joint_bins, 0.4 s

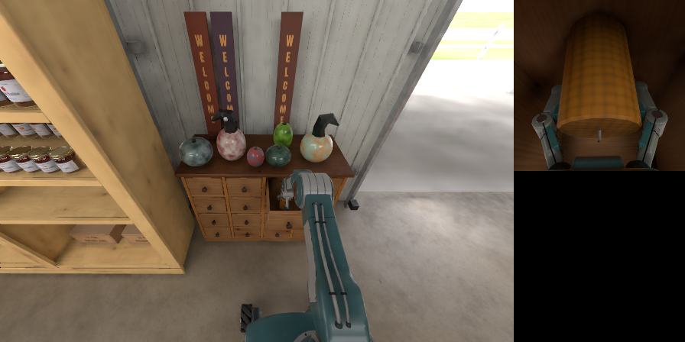R joints 1 69 71 0 18 1, 704 -6 662, 37 0 -93, 2 100 0, 51. Base. Head 0 42. Camera 26 155 1490, 74 0 -67, 0 -100 0

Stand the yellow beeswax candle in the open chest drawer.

128 129 127 126 127 129 255 128 128 128 128 128
